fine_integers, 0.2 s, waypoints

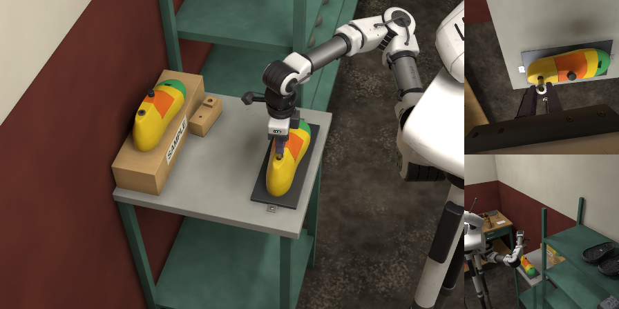R 577 70 170, 0 0 -100, 42 -91 0, 19. Base. Camera -35 1023 1402, 42 -52 -74, -81 -58 -5
57682,7038,17022,-30678,-6727,0,1936,0,0,0

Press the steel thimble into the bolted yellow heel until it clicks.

57771,7156,17171,-30795,-6750,-129,823,3,-21,-1
